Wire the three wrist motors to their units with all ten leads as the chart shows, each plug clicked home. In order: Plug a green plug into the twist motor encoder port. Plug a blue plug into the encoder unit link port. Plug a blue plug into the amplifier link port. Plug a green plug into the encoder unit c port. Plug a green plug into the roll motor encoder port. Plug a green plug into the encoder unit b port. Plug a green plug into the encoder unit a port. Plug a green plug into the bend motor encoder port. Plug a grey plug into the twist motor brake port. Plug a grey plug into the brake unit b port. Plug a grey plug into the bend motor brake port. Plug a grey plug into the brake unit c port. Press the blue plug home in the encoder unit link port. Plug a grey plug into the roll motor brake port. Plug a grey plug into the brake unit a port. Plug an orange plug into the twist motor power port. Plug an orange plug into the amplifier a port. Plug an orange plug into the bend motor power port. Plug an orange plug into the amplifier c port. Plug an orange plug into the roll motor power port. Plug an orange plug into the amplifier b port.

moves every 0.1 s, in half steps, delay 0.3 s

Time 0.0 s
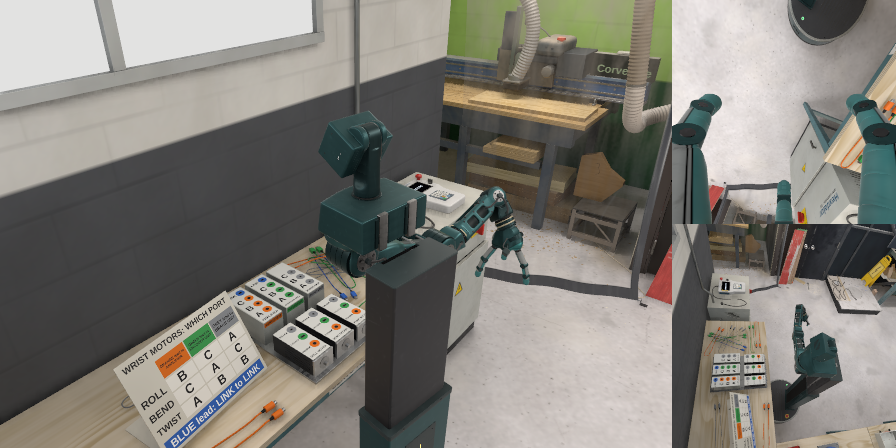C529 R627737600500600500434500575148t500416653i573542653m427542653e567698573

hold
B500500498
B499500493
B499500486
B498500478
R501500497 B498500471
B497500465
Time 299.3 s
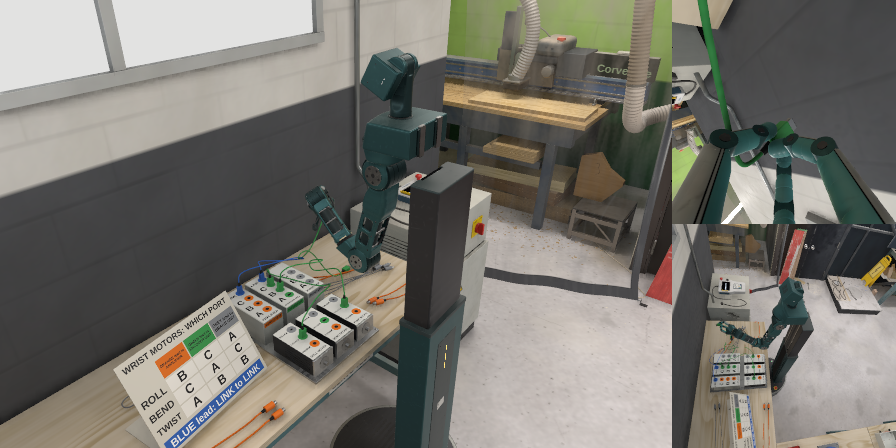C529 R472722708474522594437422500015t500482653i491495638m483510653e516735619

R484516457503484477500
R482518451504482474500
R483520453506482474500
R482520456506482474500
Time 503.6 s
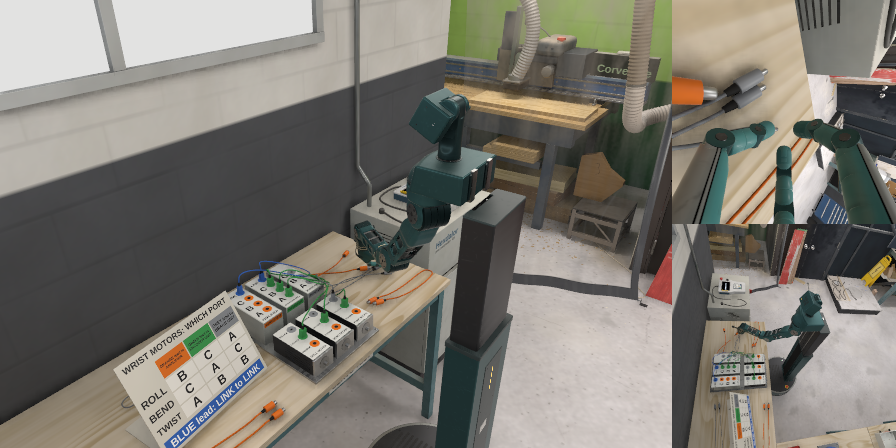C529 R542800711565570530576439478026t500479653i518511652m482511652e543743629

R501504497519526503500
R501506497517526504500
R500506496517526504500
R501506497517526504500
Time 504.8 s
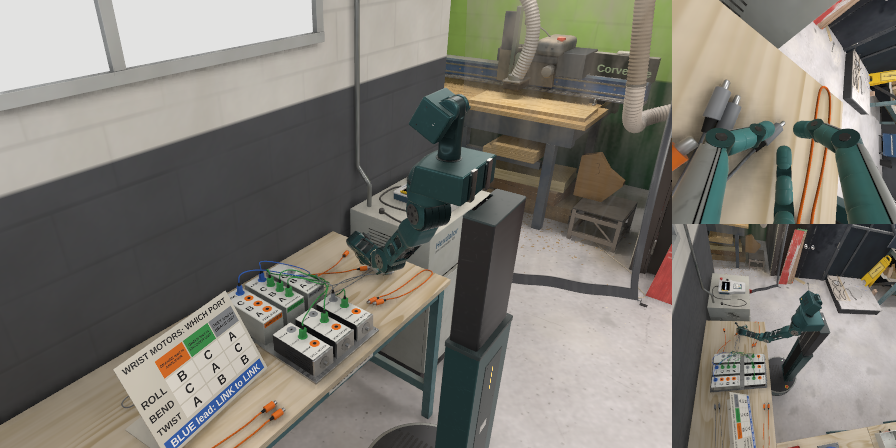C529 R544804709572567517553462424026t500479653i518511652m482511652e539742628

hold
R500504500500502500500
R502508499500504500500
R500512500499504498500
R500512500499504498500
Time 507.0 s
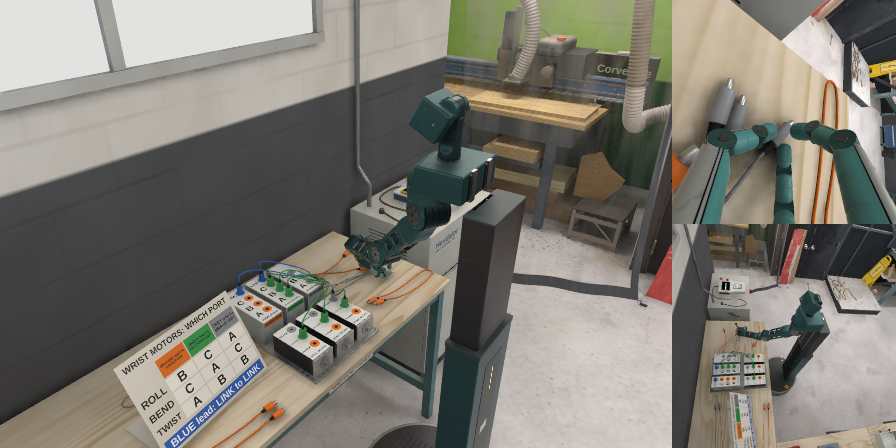C529 R543809709573567513549463421019t500482652i515509651m485509652e536738633

R500502500
R499504498
hold
R499504498
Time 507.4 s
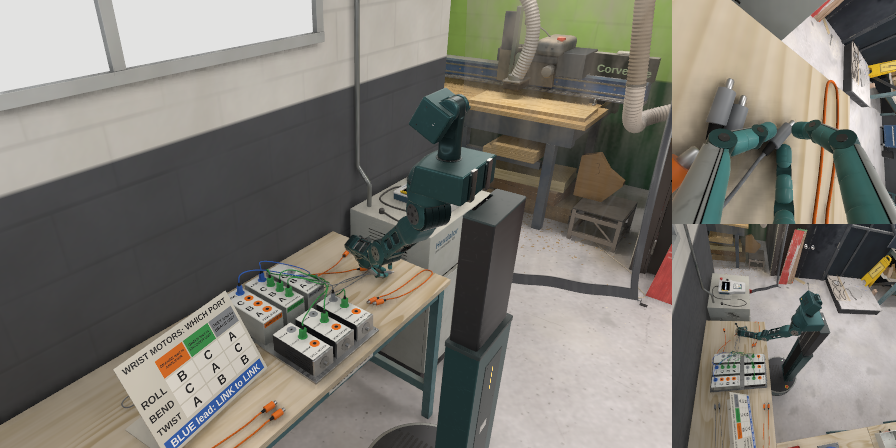C529 R543809709573567513549463421021t500481653i516509652m483510652e536737633

R500500500
hold
hold
Rt500499500
Rt500498500
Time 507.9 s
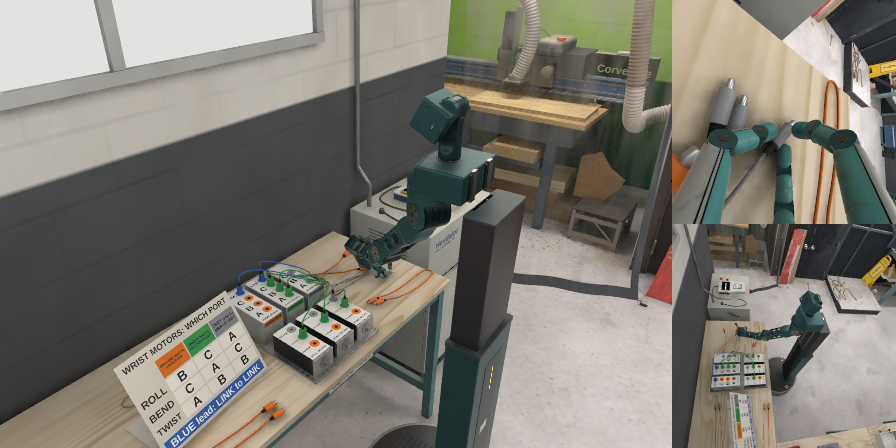C529 R543809709573567514549463421021t500482652i516509652m483510652e536737633

hold
R500500500502500499500
R499502498504500500500t500499501
R499504498507500501500
R499504498507500501500
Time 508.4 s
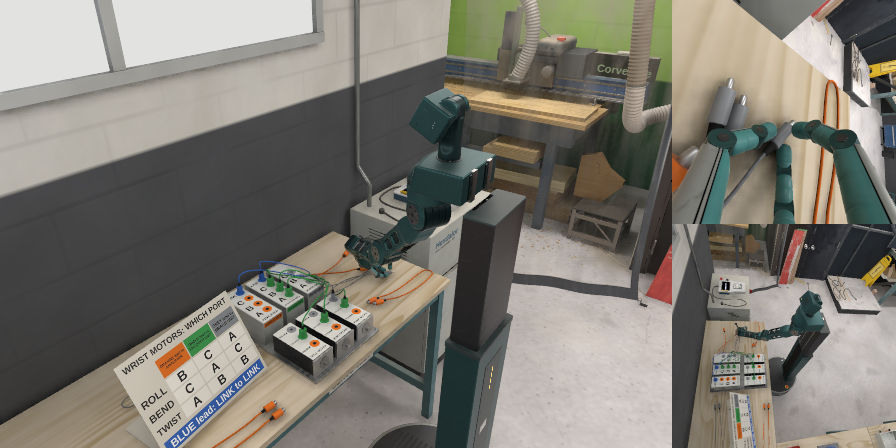C529 R543809709573567514549463421021t500481652i516509652m483510652e536737633

R501504497507500501500
hold
hold
hold
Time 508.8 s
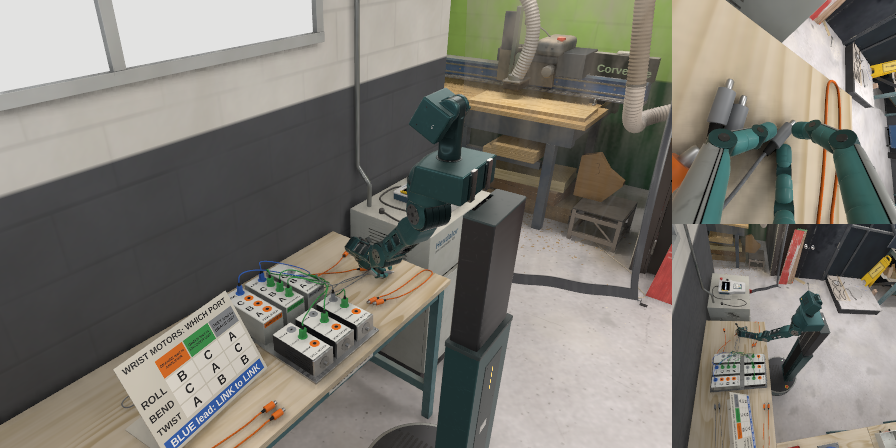C529 R543809709573567516549467419021t500481652i516509652m484509652e537739631

hold
Rm498501501
hold
hold
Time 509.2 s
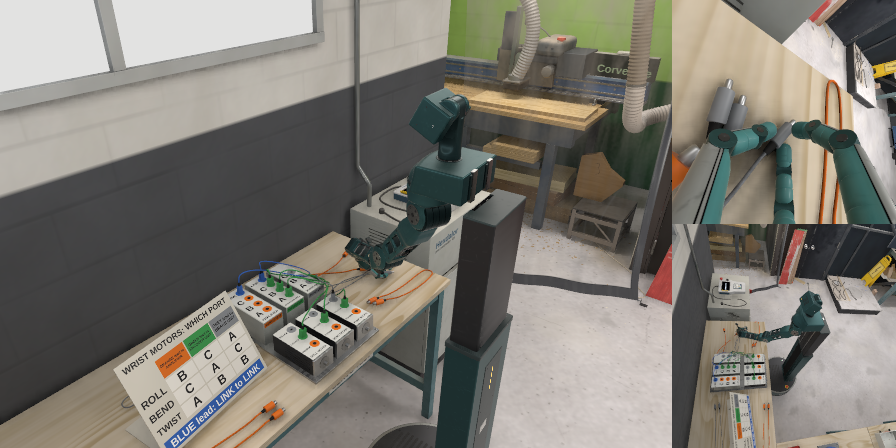C529 R543809709572567518549468419020t500481653i516509652m485509652e537740630

Rt500501500i499499500m500500501
R500506500t500504498i496497498m503498498
Rt500507497i491495496m508496496
Rt500507497m508496496
hold
R502502499
Rm506497498
hold
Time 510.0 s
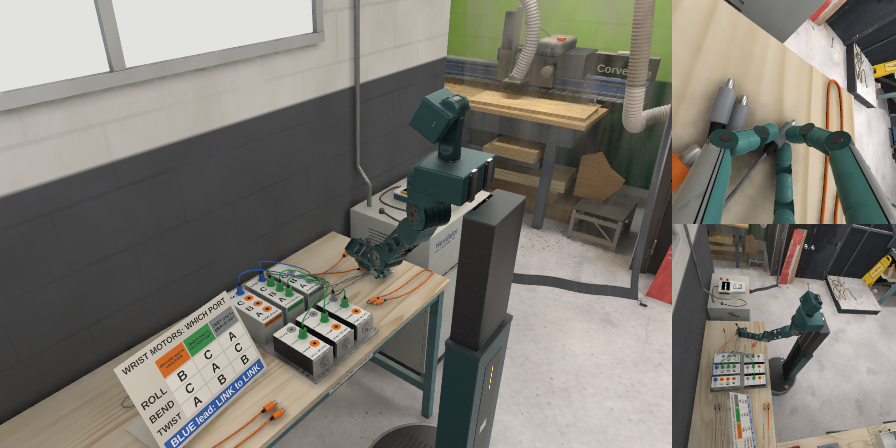C529 R543810709572567518549468419011t500484651i509505649m487508651e537740630

hold
hold
hold
hold
hold
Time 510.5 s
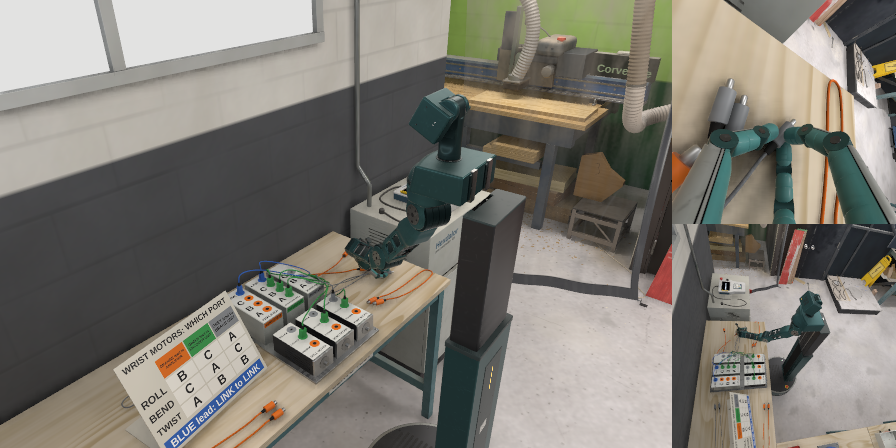C529 R543810709572567518549468419010t500484652i508504649m487507651e537740630

hold
R502494499497500499500
R501486502493500499500
R501480502493500499500t500504498i501501500m505497497
R501480502493500499500t500502500i504502502m502499499
R500488500t500501500
hold
Rt500502499m502499499
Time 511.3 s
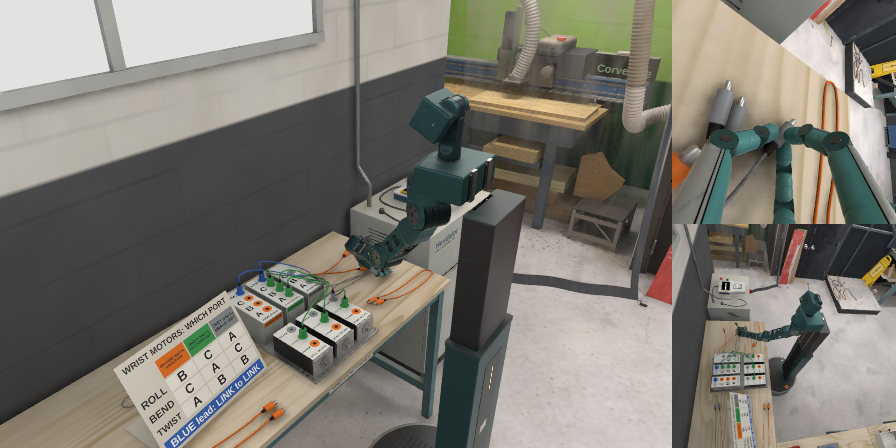C529 R543807709573567515549465420010t500484652i508504648m487508651e537740631

Rt500503499m503499499
R500498500t500504499i499500500m503498499
R501492497m504498499
R501484497m505497498
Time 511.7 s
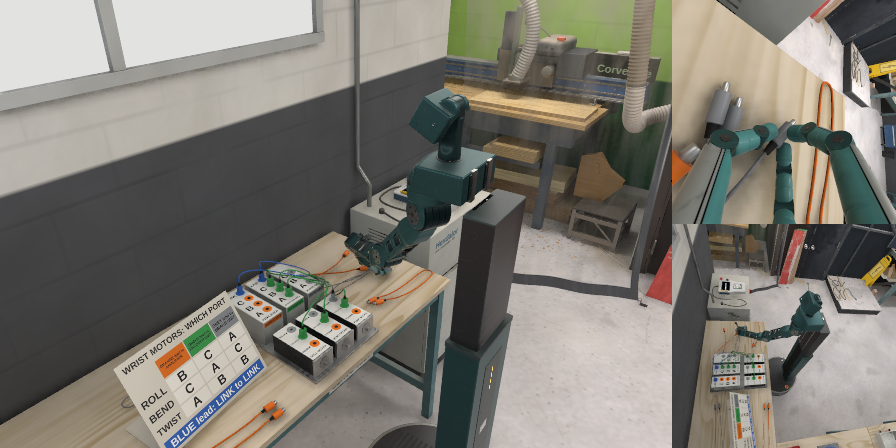C529 R543806709573567514549463421014t500483652i511506650m486508651e537739631

R501478497i499499500
R500476500
R500484500i500500501m504498498
Ri501500500
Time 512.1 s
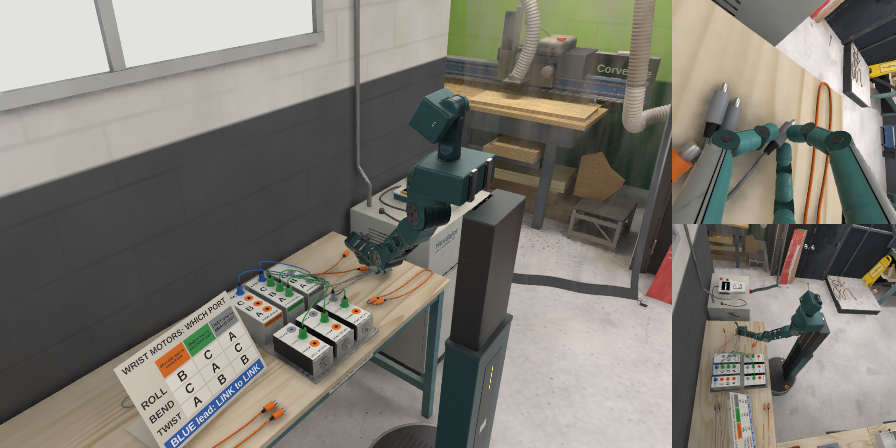C529 R543804709573567514549463421013t500484652i511506650m486508652e537740630

hold
hold
hold
hold
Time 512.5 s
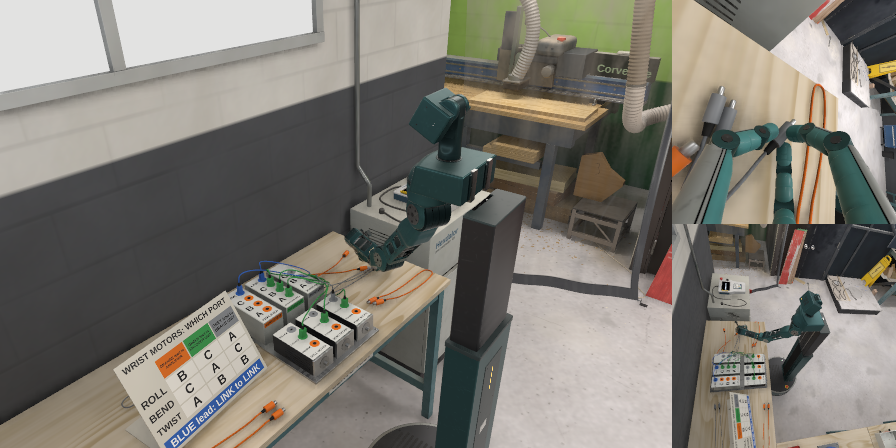C529 R543801709573567514549463421013t500484653i510506651m486508652e538741629

hold
hold
hold
hold
hold
hold
hold
hold
Ri499500500
Rm505498498
Rm505498498
Rm505498498
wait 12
Rt500504498m505499498
Rm505499498
Rm505499498
Rm505499498
Rm505499498
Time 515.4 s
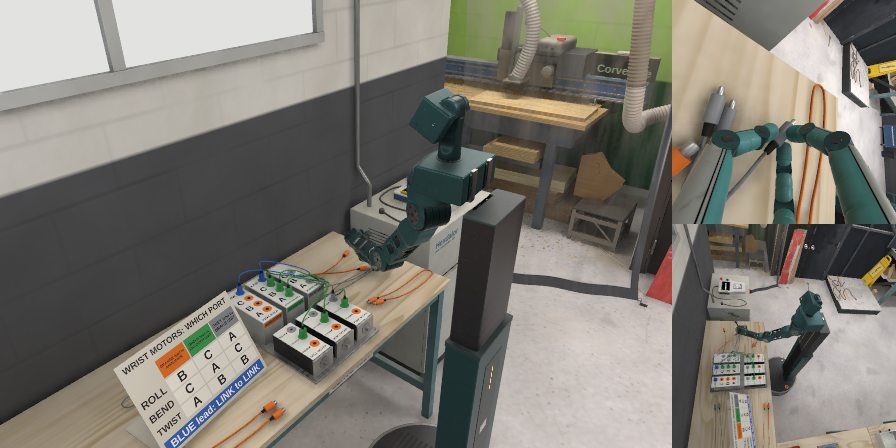C529 R543801709573567514549463421012t500484652i510506650m486508652e538741629

Rm505499498
Rt500504498i499499499m506498497
Rt500505498i498499499m508497497
Ri497499499m508497497
Ri498499499m508498497
Rm507498497
Rm507498497
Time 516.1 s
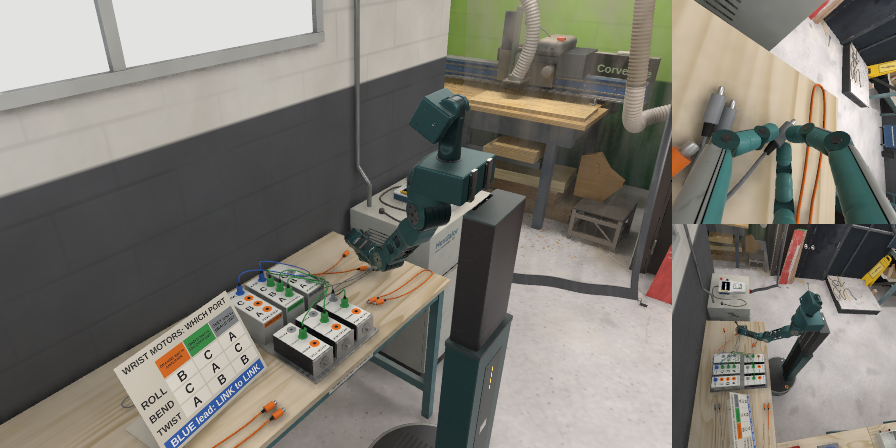C529 R543801709573567514549463421011t500484652i509505650m487508652e538741629

Rm507498497
Rm507498497
Rm507498497
Rm507498497
Rm507498497
R498498501m507498497
R491496499497500503500m507498497
R480492500495500509500m507498497
R467486499492500516500m507498497
R456482494489500520500m507498497
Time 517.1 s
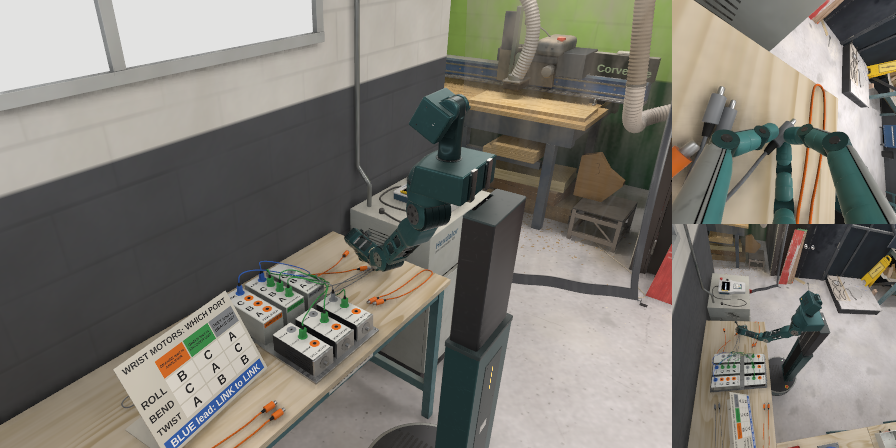C529 R543801709573567514549463421010t500484652i508504649m487508652e538741629

R452478494487498521500m507498497
R452478494486498523500m507498497
R454478493486496523500m507498497
R456478492486496523500m507498497
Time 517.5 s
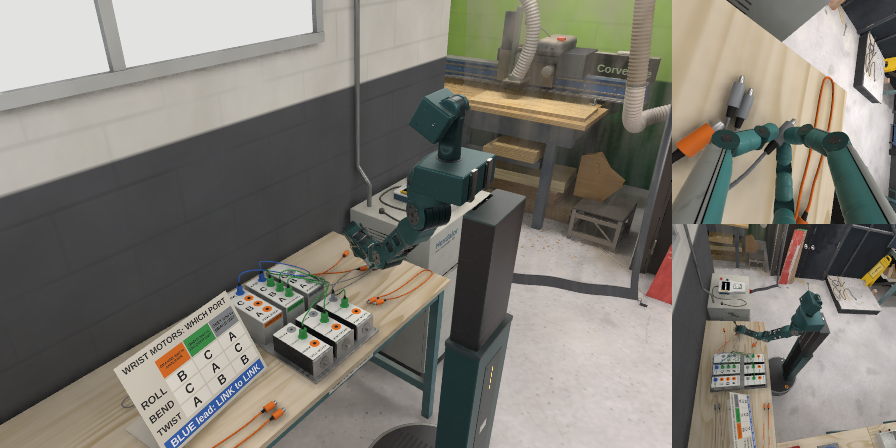C529 R535798708565576509553464423010t500484652i508504649m487508652e537740630

R456478492486496523500m508498497
R456478492487496525500m508498496
R458478492488494524500m508498496
R461478490488494522500m507498497
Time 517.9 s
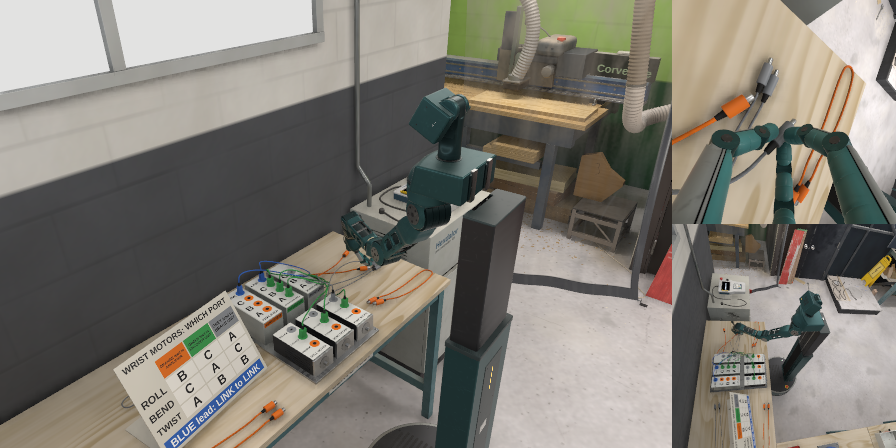C529 R525794706551586503561466429010t500484652i508504649m487508652e536738632

R461478490488494522500m507498497
R461478490488494524500m507498497
R460478488488492524500m507498497
R462478486488492524500m507498497
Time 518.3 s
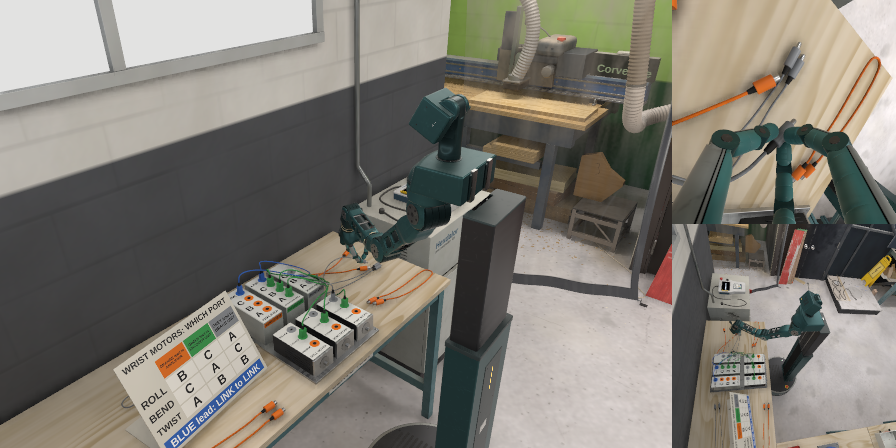C529 R516789704536593496570471435010t500484652i508504649m487508652e536736635

R462478487488492524500m507498497
R462478487488492524500m507498497
R462476487490492524500m507498497
R462474486490494524500m507498497
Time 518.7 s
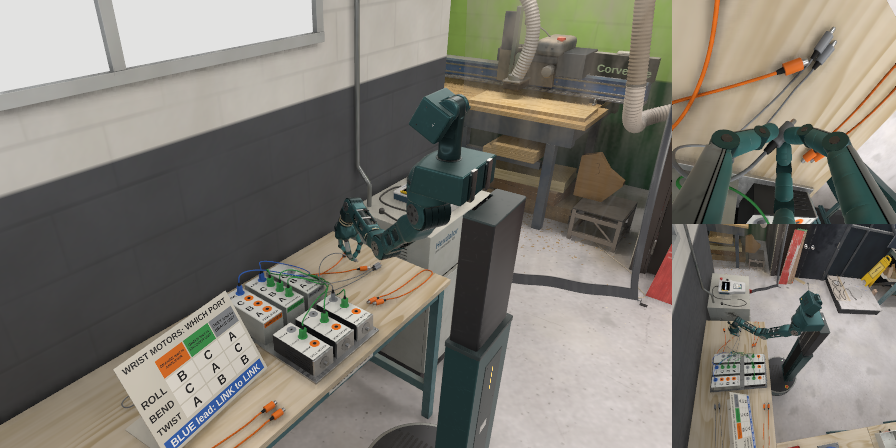C529 R507785701519598490578479441010t500484652i508504649m487508652e536735637

R461474484490492524500m507498497
R463474483490492524500m507498497
R464474482490492524500m507498497
R466476480488492524500m507498497
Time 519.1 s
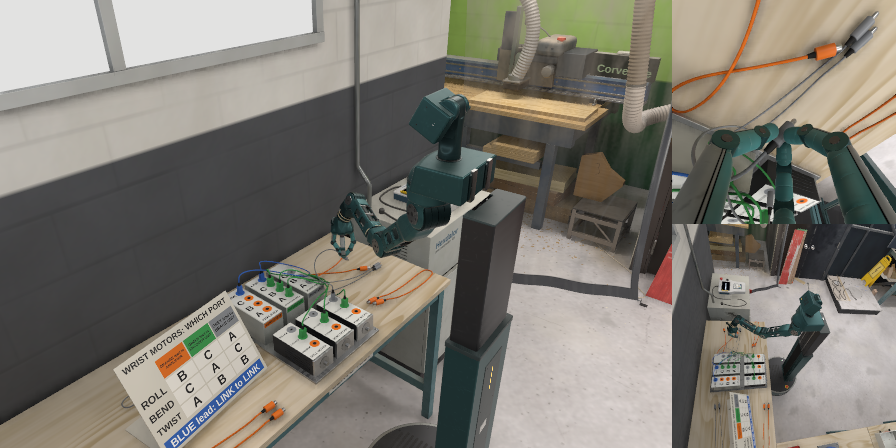C529 R498780698503599483584488447010t500484652i508504649m487508652e537733638

R463478479488492524500m507498497
R462478477490492524500m507498497
R460476476492492523500m507498497
R461478473490492524500m507498497
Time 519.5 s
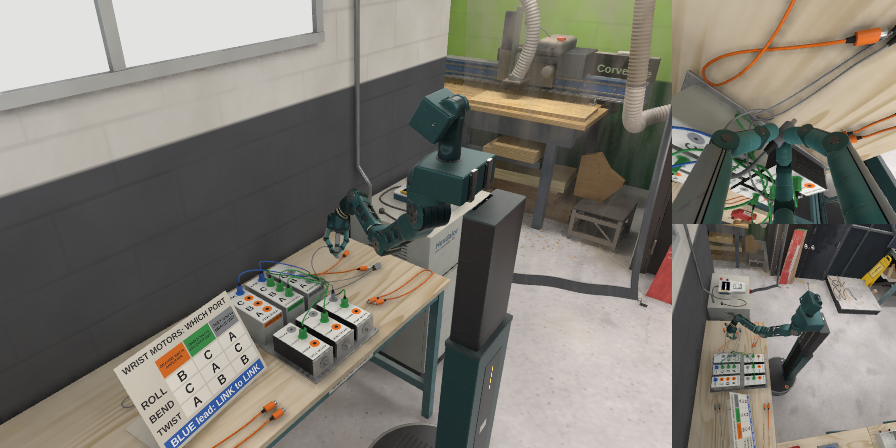C529 R490774694488596476588499453010t500484652i508504649m487508652e537732639

R461478473490492524500m507498497
R461480473491492521500m507498497
R461482473491492521500m507498497
R462486470491492519500m507498497
